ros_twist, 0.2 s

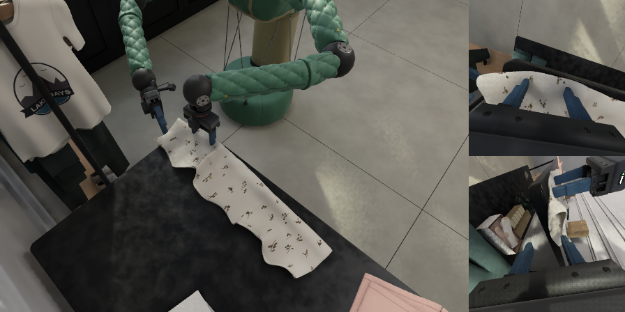R 957 319 822, 36 91 -23, 8 21 97, 55. L 902 465 850, 0 0 -100, -8 100 0, 69. Camera 1303 954 1680, -41 -36 -84, -67 74 2

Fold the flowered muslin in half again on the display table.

right_twist: {linear: {x: -0.061, y: -0.055, z: 0.037}, angular: {x: -0.01, y: 0.01, z: 0.49}}
right_gripper: {position: 0.064}
left_twist: {linear: {x: 0.004, y: -0.007, z: -0.001}, angular: {x: 0.00, y: 0.00, z: 0.00}}
left_gripper: {position: 0.069}
